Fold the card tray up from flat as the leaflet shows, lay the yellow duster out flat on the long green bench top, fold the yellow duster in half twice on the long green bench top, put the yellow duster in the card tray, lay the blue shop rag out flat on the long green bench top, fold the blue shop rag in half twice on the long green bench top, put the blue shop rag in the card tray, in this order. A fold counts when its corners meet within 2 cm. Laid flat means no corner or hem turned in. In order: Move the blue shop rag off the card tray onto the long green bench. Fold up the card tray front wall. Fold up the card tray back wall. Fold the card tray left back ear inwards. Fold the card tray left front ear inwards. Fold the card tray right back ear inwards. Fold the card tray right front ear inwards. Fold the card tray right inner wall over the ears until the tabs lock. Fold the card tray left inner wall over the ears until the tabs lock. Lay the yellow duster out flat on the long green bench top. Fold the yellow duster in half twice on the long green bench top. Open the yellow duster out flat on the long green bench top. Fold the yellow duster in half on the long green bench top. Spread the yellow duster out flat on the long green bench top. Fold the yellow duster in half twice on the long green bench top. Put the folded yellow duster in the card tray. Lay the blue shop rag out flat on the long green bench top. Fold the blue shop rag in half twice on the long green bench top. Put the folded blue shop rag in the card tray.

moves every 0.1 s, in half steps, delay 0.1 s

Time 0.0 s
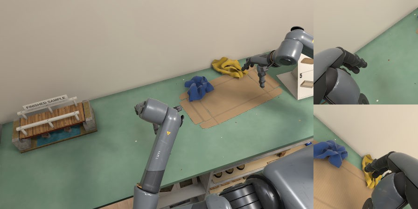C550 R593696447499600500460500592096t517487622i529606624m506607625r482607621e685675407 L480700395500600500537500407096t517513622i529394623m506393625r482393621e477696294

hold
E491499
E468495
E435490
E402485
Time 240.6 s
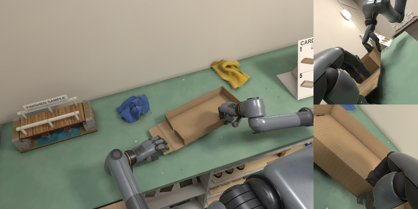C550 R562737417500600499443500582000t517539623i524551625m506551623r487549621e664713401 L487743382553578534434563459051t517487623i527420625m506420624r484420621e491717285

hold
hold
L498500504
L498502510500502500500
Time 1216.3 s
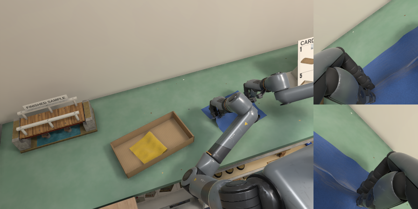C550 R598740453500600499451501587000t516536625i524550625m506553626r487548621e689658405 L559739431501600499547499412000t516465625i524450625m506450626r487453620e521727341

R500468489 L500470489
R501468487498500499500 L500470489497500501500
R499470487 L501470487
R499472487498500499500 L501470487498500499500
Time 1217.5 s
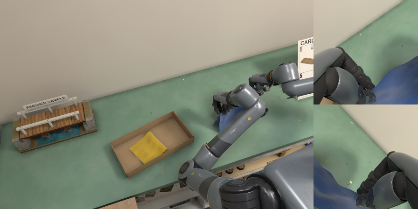C550 R599721443502600495451506587000t516536625i524550625m506553626r487548621e694649399 L560721421502600495547494412000t516465625i524450625m506450626r487453620e519721347

R499484482 L500486480496500498500e412414524
R497488486 L494490482e443440511
R500492489498500499500 L498492488e477472503
hold
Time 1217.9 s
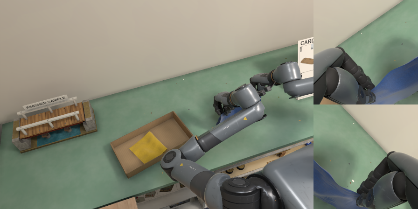C550 R598718439503600493451507587000t516536625i524550625m506553626r487548621e694647397 L559718417503600494547493412000t516465625i524450625m506450626r487453620e504707351

L503498499498500499500
hold
hold
hold
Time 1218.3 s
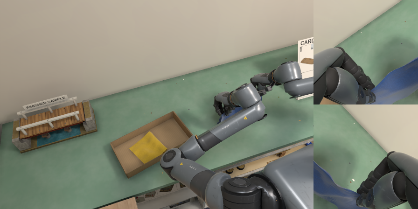C550 R599718439503600493451508587000t516536625i524550625m506553626r487548621e694647397 L560717417503600493547492412000t516465625i524450625m506450626r487453620e503706351

L500500500
hold
hold
hold
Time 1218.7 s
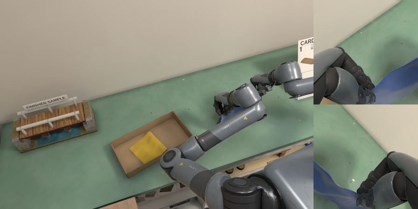C550 R599718439503600493451508587000t516536625i524550625m506553626r487548621e694647397 L560717417503600493547492412000t516465625i524450625m506450626r487453620e503706351

hold
hold
hold
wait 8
R498504504 L498504504e494494500
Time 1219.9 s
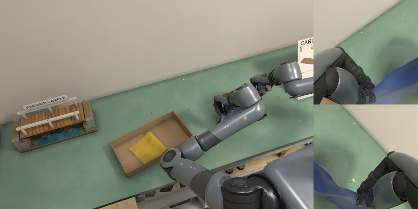C550 R599718439503600493451508587000t516536625i524550625m506553626r487548621e694647397 L560717417503600493547492412000t516465625i524450625m506450626r487453620e503706351

R495508507 L494508508501498498500e487488501
R493514512e490500509 L492512514e485484500
R491518516 L489516517
R490516520499498502500 L489514517498500499500e492490499
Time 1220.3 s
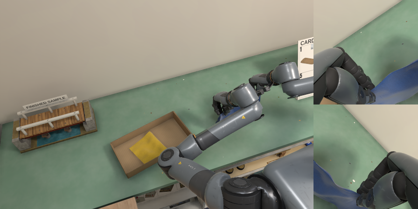C550 R598720441503600493451508587000t516536625i524550625m506553626r487548621e693647399 L559719419504600493547492412000t516465625i524450625m506450626r487453620e501704351

R490516520 L489514517
R490512520498500499500 L489512521499500497500
R489510521 L489512521499500497500
R486508522498500499500 L487510521497500497500
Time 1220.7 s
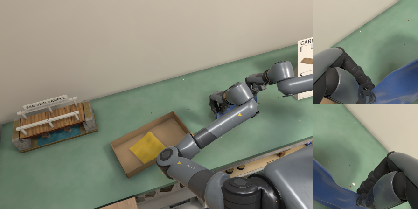C550 R595723445504600491450509586000t516536625i524550625m506553626r487548621e690648402 L556722423505600492547490412000t516465625i524450625m506450626r487453620e500703351

R484510522496500498500 L487508521
R487510521496500498500 L488508523496500498500
R489508521497500497500 L489510521496500498500
R489510521497500497500 L489510521496500498500
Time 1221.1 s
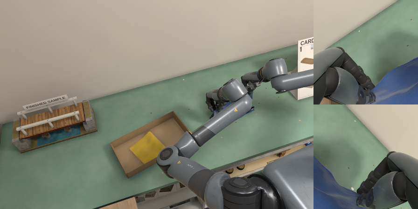C550 R592725450505599489450512586000t516536625i524550625m506553626r487548621e686650405 L554724428507599489547487413000t516465625i524450625m506450626r487453620e500703351

R489510521496500498500 L487512521496500498500
R489512521496500498500 L487512521497500497500
R487514521496500498500 L487512521497500497500
R488514519494500498500 L490512520496500498500
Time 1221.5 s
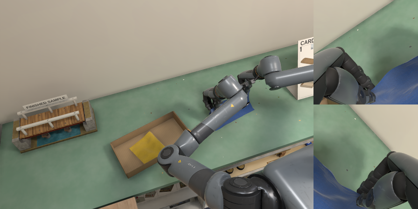C550 R590728455507599486451516586000t516536625i524550625m506553626r487548621e681651409 L551727433508599486547484413000t516465625i524450625m506450626r487453620e501702352

R490514520495500496500 L490514520494500498500
R490514520497500497500 L490516520495500496500
R490514520496500498500 L490516520495500496500
R488514519494500498500 L490514520496500498500
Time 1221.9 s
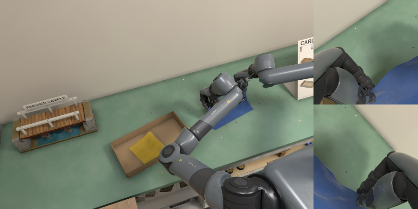C550 R588731459509598482451520585000t516536625i524550625m506553626r487548621e676653412 L549730437511598482546479414000t516465625i524450625m506450626r487453620e502702354

R490516520494500498500 L490514518496500498500
R490516520495502496500e471502512 L489518517494500498500
R490516520495500496500m500491496 L488518519495498496500
R490516520494500498500 L490516520495500496500e505492509
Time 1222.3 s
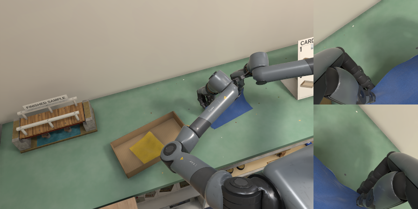C550 R585735463511597478452525584000t516536625i524551625m506553626r487548621e671654415 L547734441512597478546475415000t516465625i524450625m506450626r487453620e503701355

R490516518494500498500 L490516518495500496500
R490516518495500496500 L490516518494500498500
R490518518495500496500 L490516518494500498500
R488518519494500498500 L490516518494500498500
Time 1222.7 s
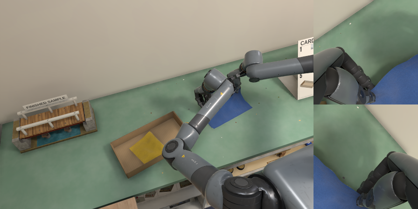C550 R583738467514595474452530583000t516536625i524550625m506553626r487548621e665656417 L545737445515595474545470416000t516465625i524450625m506450626r487453620e505700357

R488516519494500498500 L490516518495500496500
R490516520495500496500 L490516520495500496500
R490516520495500496500 L488516519494500498500
R490516520494500498500 L488514519494500498500
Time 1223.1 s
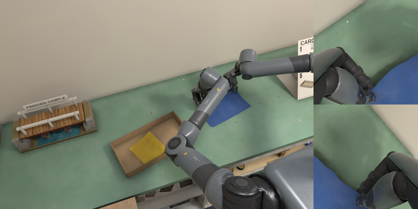C550 R581742471516594469453535581000t516536625i524550625m506553626r487548621e658659419 L542741449517594470544465417000t516465625i524450625m506450626r487453620e508699360

R490516520494500498500 L488514519495500496500
R490514518495500496500 L490514518495500496500
R489510515497500497500 L491512516494500498500
R493508512498500499500 L492508514
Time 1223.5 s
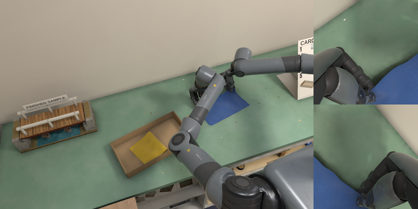C550 R579745475518592465454539580000t516536625i524550625m506553626r487548621e651663420 L540744453520592466543460419000t516465625i524450625m506450626r487453620e511697363

R497506507498500499500 L494506508498500499500
hold
hold
R500500500
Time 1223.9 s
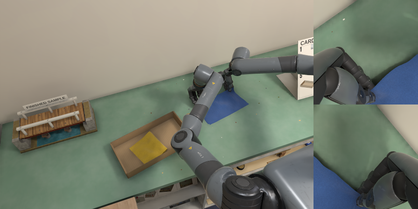C550 R578746476519592464454540579000t516536625i524551625m506553626r487548621e648664420 L539745454520591464543459420000t516465625i524450625m506450626r487453620e513696365

hold
L500500500
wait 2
R500498500i499491496
R500496500t502516495i500496498m500496497r500505500 L500498500t502486495i500505498m500502498r500495501
Rt501502498i501509501m500506498r499514501 Lt501498497i501491501m500491499r499489501
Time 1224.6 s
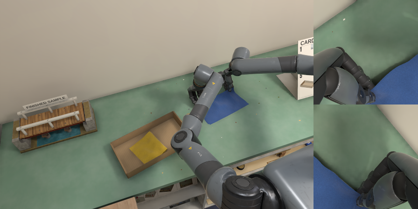C550 R578746476519592465454540579000t516536625i524551625m506553626r487548621e648664420 L539745454520591464543459420000t516465625i524450625m506450626r487453620e513696365

R500498500498500499500t501492498i501514500m500513499r499516500 L500496500t500507499i501486500m500483501r499485501
Rt501490499i502516501m500513499r499510500 Lt500509499i502484500m500484499r499490500
Ri501510498m500509500r499508499 Li501489499m500491499r499491500
Rt500495500i501506499m500503500 Lt500504500i500496499
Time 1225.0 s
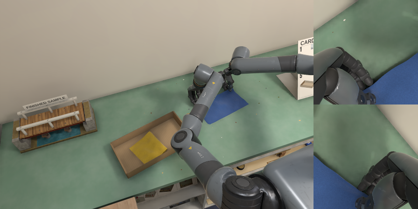C550 R578746476519591464454541579018t517530624i525563626m506565625r486563621e647664420 L539745454520591464543459420019t517470623i525436625m506434625r486439621e513696365

Rt500499500i500501499 Lm500501500
Rm500499500r500501500 Li500501500
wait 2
R499492502502500501500 L499494502
R498484506504500502500 L498486504502500501500
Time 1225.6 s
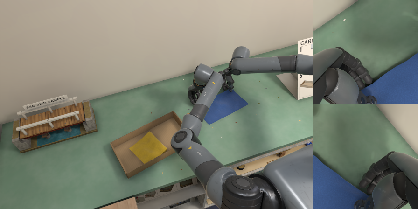C550 R578746476519591464454541579022t517527624i525566625m506566625r486566621e647664420 L539745454520591464543459420022t517473623i525434624m506434625r486434621e513696365

R494474508504500502500 L497476507506500502500
R494470508505500504500 L494470508505500504500
R495466507507500505500e509478499 L495468507507500505500
R497466507509500504500 L498468506509500504500
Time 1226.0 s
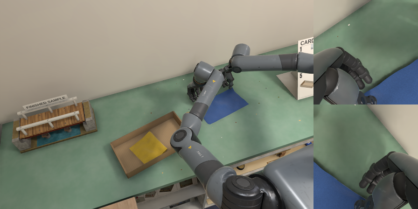C550 R577741478518593466454538580022t517527624i525566625m506566625r486566621e648663420 L538740456519592467544462419022t517473623i525434624m506434625r486434621e513694365

R498468506511500505500 L498470504509500504500
R499472502508500506500 L498474504508500506500
R497478501507500505500 L498478504508500506500
R499486502505500504500 L499484502
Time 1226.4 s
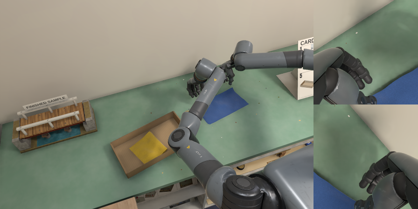C550 R576734479514595473452530582022t517527624i525566625m506566625r486566621e652658420 L538734457515595473545469416022t517473623i525434624m506434625r486434621e511693365

R500492500504500502500 L500492500502500501500
hold
R500500500
hold
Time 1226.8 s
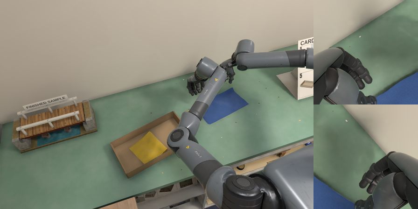C550 R576732480513596476452527583022t517527624i525566625m506566625r486566621e653657420 L537732457514596475546472416022t517473623i525434624m506434625r486434621e510693364

L501502498
R502506494 L503506493502500501500
R507514488 L505512489
R512520481502500501500 L507522483502500501500
R514524478504500502500 L510526480502500501500
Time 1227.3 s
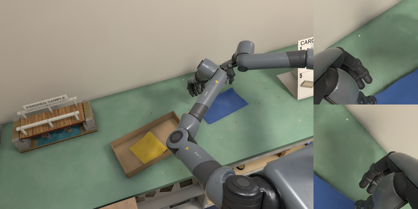C550 R577734478513596476452527583022t517527624i525566625m506566625r486566621e654658419 L538733456513596476546473415022t517473623i525434624m506434625r486434621e509694363

R514528478 L510530480502500501500
R511532479501500503500 L510532482502500501500
R510532482 L506532485502500501500
R507528488502500501500e507504499 L505528489
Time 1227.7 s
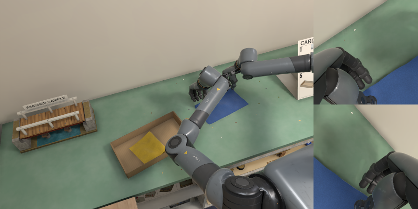C550 R579740474511597477452525584022t517527624i525566625m506566625r486566621e659659419 L540740452513597477546474415022t517473623i525434624m506434625r486434621e508699360

R506522492 L504522491
R503516493 L505514493
L502508496502500501500
hold
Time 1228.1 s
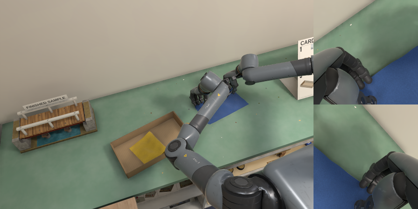C550 R581745472511597478452524584022t517527624i525566625m506566625r486566621e660660419 L541744450513597478546475415022t517473623i525434624m506434625r486434621e507701358

L500500500
hold
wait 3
R500504500 L500502500
R500510500 L500508500
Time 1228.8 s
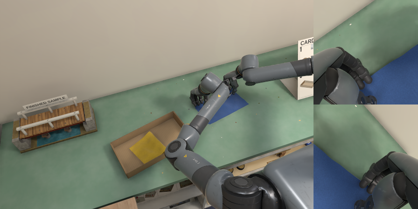C550 R581745472511597478452524584022t517527624i525566625m506566625r486566621e661660419 L541745450512597479546476415022t517473623i525434624m506434625r486434621e507702358

R501514498 L501514498
R501512498 L501514498
R500512500 L500512500
R500512500 L500510500
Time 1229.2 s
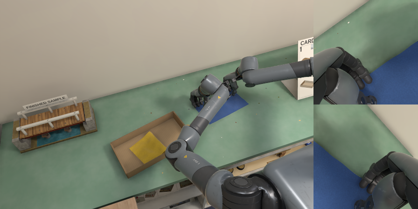C550 R581748472511597478452524584022t517527624i525566625m506566625r486566621e660662419 L541748450512597479546475415022t517473623i525434624m506434625r486434621e508703357

R500510500 L500510500
R501510498 L500510500
Rm500501500 Lm500499500
Ri500502501 Li500498501m500498500
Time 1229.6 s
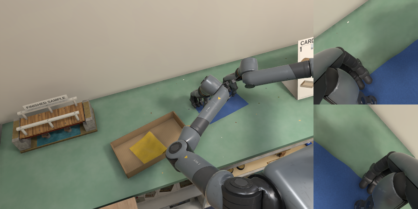C550 R581749472511597479451524584021t517527624i525565624m506565624r486566621e660663419 L541749450512597479546476415021t517473623i525435624m506435624r486434621e508703357

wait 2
Ri500503501m500502501 Li500497501m500498501
R502508501i500504501
Li500497501
L498508499i500496501m500498501
Ri500504501
Ri500505501
Rm500502501
Li500496501
Ri500505501
R502500501t500495500i501511501m500508501r500505500 L500500500t500506500i501489500m500492500r499494500
R503486499t500490500i502518500m500515500r499510500 L500486500t500510500i502483500m500485500r499489500
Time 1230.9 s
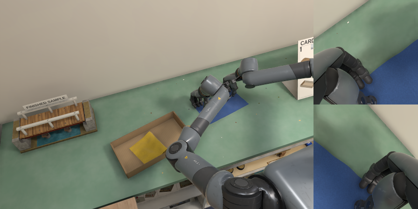C550 R581749472511597479451524584022t517527624i525565625m506566625r486567621e660663419 L541748450512597480546476414022t517473623i525434625m506434625r486434621e508703357

R503470497500496500500i502518499m500515500 L498468504500506500500i502483499m500485500
R504454491501488503500i501507499m500506499 L498454504502516501500i501493500m500495500
R508454486503480503500i500497500m500499500 L499456502504524502500i500502500m500502500
R511470483505472504500m500496500 L498474504506528502500i499506500
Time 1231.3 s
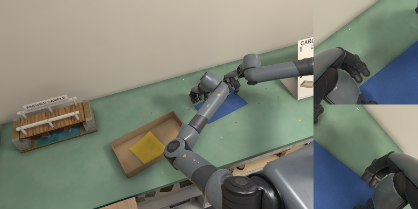C550 R581742471511597480446523581047t517518624i527583624m506580625r485576621e663660418 L541741451510597479539477411047t517482623i527418625m506420625r485423621e507701357

R514488482504470506500i500495500 L500488506506530500500
R514494482504470506500 L500492506506532500500
R511492483505470504500 L500492506506532500500
R512490481505470504500 L500490504506532500500
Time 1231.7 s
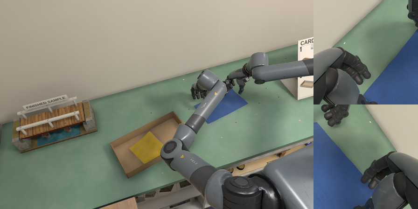C550 R584739467511598486429517568043t517517624i526577624m506577625r485576621e670658415 L540738452505598482518482403043t516483623i526423624m506423625r485423621e504699356

R515490480504470506500 L498490504506532500500
R515492480504470506500 L498490506508532501500
R514494482503472503500 L500492506506530500500
R512494486503474503500 L498494504504528500500
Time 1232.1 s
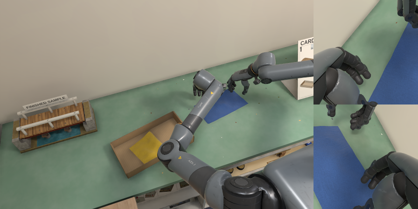C550 R587737463510599492415512551043t517517624i526577624m506577625r485576621e676656413 L540736454500599487494487401043t516483623i526423624m506423625r485423621e501698355

R510494487503478503500e512490492 L498494504504524500500
R506494490501484503500 L499494502504518502500
R503496493501490503500 L500496500504510502500
hold
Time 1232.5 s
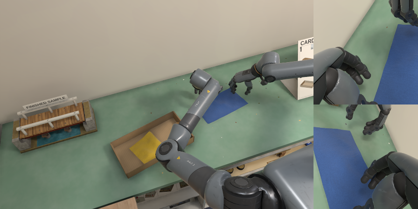C550 R589736461508600496408509538043t517517624i526577624m506577625r485576621e679655411 L540735454497599489479489403043t516483623i526423624m506423625r485423621e499697354

L500500500
hold
hold
R498500495500494500500 L504500502501506498500
R496498490499484502500 L507500503501514498500
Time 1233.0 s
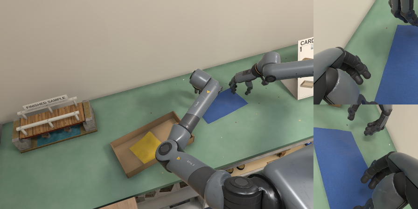C550 R589736461508600496407509537043t517517624i526577624m506577625r485576621e679655411 L540735454497599490478490403043t516483623i526423624m506423625r485423621e499697354

R494498484499476502500 L511498505503522499500
R490498483500472504500 L514498508503526497500
R489500480500470504500 L516500509503528497500
R489498480498470504500 L517500507503530497500
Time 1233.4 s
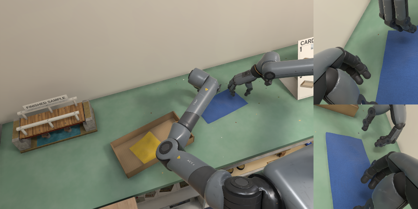C550 R587735457506600498402506519043t517517624i526577624m506577625r485576621e679656411 L542735456497600493461492408043t516483623i526423624m506423625r485423621e500697355

R491498481498470504500 L515500506503528497500
R491500481500468504500 L514500508505528498500
R488498482500468504500 L514498508505528498500e504488510
R488498482499470502500 L515498506503528497500
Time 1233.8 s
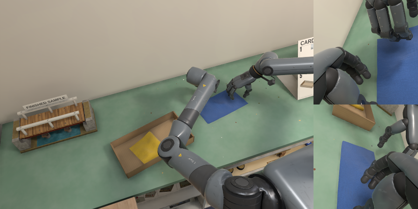C550 R584735453504600499400504496043t517517624i526577624m506577625r485576621e678658412 L545735458498600496442496419043t516483623i526423624m506423625r485423621e501696357

R489500480499470502500e486506507 L515502506503528497500
R487502479500470504500 L520504508503530497500
R477506482500470504500 L526506511503530497500
R466514482499470502500 L532512511501528498500
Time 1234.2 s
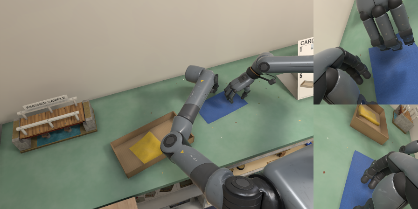C550 R581735449501600500404501473043t517517624i526577624m506577625r485576621e676660413 L549736460499600499426499433043t516483623i526423624m506423625r485423621e504694360

R462522482498474499500 L536520513500526500500
R460524486500478500500 L536524513500526500500
R466528488500484500500 L528528510500520500500
R476530490500490500500 L519530506500512500500
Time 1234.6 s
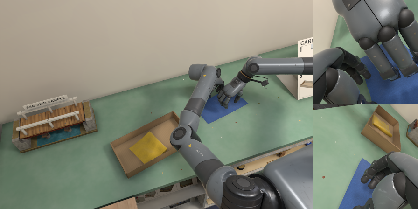C550 R573740446501600499410500456043t517517624i526577624m506577625r485576621e668665417 L557740463500600499414499449043t516483623i526423624m506423625r485423621e513692366

R485528494500494500500e478510506 L510528502500508500500
R491522496500496500500 L506520500
L503510499
R499504497
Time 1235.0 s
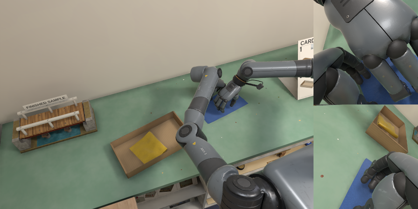C550 R570746445501600499413500452043t517517624i526577624m506577625r485576621e662668418 L559746463500600499411499454043t516483623i526423624m506423625r485423621e518692368

R500500500502500501500
hold
L500500500
R500504500 L499504502
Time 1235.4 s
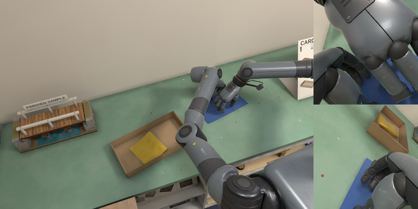C550 R570746445501600500413501451043t517517624i526577624m506577625r485576621e662669418 L559746463500600499411499453043t516483623i526423624m506423625r485423621e518693368

R498508499 L499508502
R498510499 L499510502
R500510500 L499510502502500501500
R500508500 L500506500
